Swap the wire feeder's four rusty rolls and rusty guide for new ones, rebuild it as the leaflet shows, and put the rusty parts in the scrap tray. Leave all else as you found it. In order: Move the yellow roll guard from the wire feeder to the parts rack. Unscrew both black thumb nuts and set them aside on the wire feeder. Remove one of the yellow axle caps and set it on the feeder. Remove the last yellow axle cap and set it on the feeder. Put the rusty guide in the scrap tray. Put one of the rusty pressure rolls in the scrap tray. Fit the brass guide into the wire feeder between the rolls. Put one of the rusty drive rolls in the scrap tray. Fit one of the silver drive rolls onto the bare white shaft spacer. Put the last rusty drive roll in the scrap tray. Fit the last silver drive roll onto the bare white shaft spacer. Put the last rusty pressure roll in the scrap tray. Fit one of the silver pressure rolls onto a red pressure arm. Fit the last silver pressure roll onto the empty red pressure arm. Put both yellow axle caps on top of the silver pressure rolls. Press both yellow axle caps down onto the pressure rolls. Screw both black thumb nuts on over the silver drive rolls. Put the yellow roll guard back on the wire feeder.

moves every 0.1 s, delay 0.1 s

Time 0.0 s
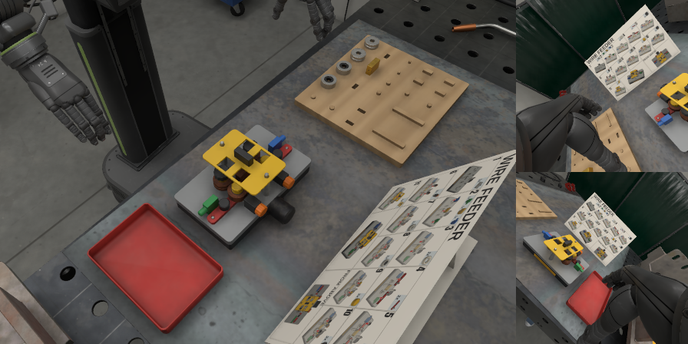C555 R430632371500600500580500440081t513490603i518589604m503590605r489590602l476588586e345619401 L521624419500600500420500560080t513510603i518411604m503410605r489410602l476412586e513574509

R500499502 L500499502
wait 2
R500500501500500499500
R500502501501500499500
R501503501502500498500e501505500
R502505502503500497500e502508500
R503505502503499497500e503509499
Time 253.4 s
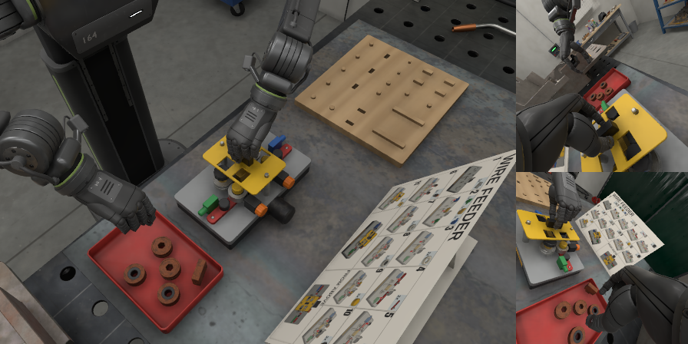C555 R451655336500600501596500470024t513514605i513564605m505537562r492534556l482533550e354602351 L495664375498600496566505575009t513476604i513447606m506462553r492466548l482466544e526614465

L500497501i499498499m500500504r500501503e499495498
L500492501m500502505r500500506l501501504e499494498
L501484504500498500500m500500505l500501503e501491504
L503475511500496500500t500501500r500500503e503487510
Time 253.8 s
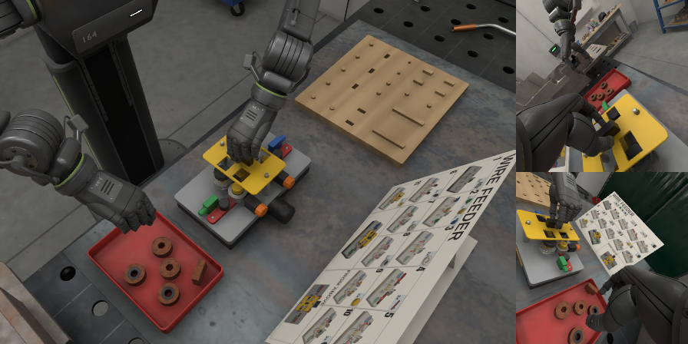C555 R451655336500600501596500470024t513514605i513564605m505537562r492534556l482533550e354602351 L495662375498600496566504575008t513475604i513445605m506464558r492466553l482467547e525612466

L509470523500492500500t500507500i500494500m499499503r500500502l500500501e507481525
L516470538500487500500t500513500i500488500m499500503l500500501e510478542
L523472551501482500500t500515500i500486500l500500501e511478557
L527475560502479500500i500490500r500500501l500500501e509481566
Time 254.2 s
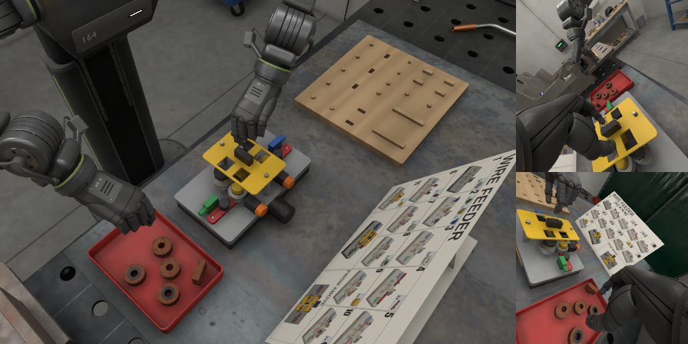C555 R451655336500600501596500470024t513514605i513564605m505537562r492534556l482533550e354602351 L499653384499600496556504583025t513486604i513434605m505463562r492466555l482467548e529605477

L528477564502478500500m500500501l500500501e505485570
L529479565502477500500l500500502e500489570
L527479562502478500500e496494568
L525481557503480500500e493497560
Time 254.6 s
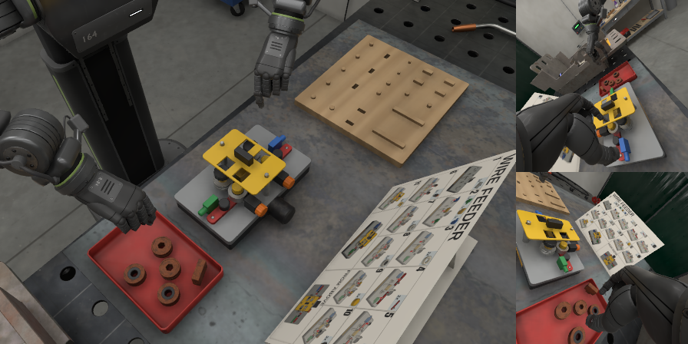C555 R451655337500600501596500470024t513514605i513564605m505537562r492534556l482533550e354602351 L509646404500600497533503594033t512492604i513430605m505463562r492466555l482467550e530601501

L522483549503482501500
L518487541502485501500
L514490532502489500500
L510493522501492500500
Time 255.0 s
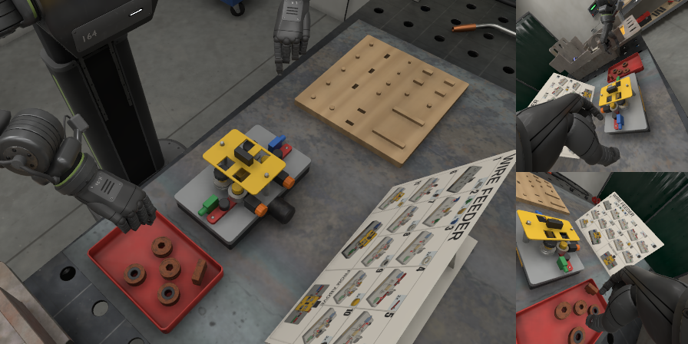C555 R451655337500600501596500470024t513514605i513564605m505537562r492534556l482533550e354602351 L516641419500600498516502599033t512492604i513430605m505463562r492466555l482467550e527602516

L505495514
hold
L500498503501499500500
hold
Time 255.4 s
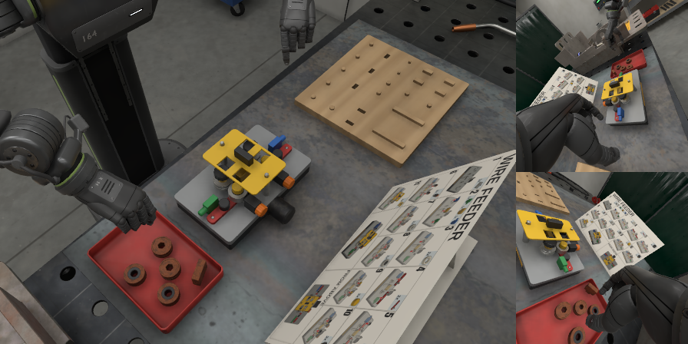C555 R451655337500600501596500470024t513514605i513564605m505537562r492534556l482533550e354602351 L517640422500600499512501599033t512492604i513430605m505463562r492466555l482467550e526602519

hold
hold
hold
hold
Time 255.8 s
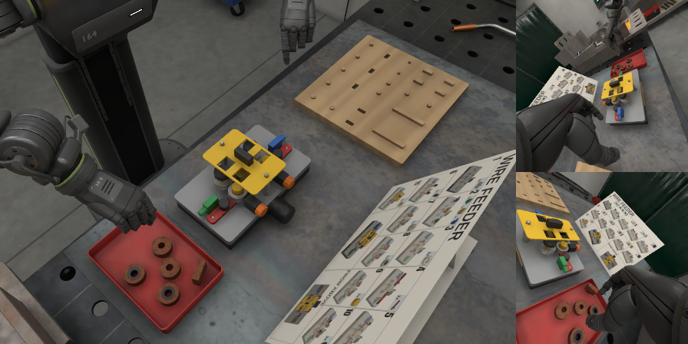C555 R451655337500600501596500470024t513514605i513564605m505537562r492534556l482533550e354602351 L517640422500600500512500599033t512492604i513430605m505463562r492466555l482467550e526602519

hold
hold
hold
hold
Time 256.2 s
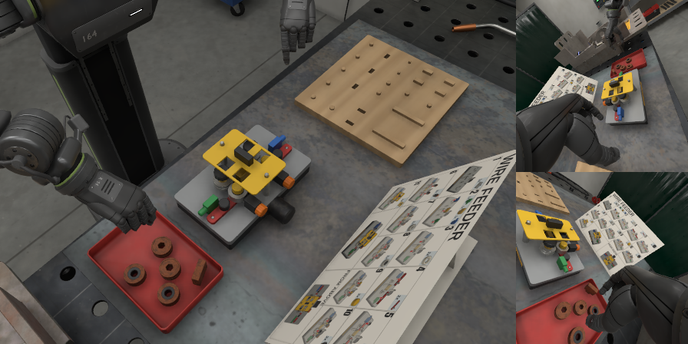C555 R451655337500600501596500470024t513514605i513564605m505537562r492534556l482533550e354602351 L517640422500600500512500599033t512492604i513430605m505463562r492466555l482467550e526602519

done
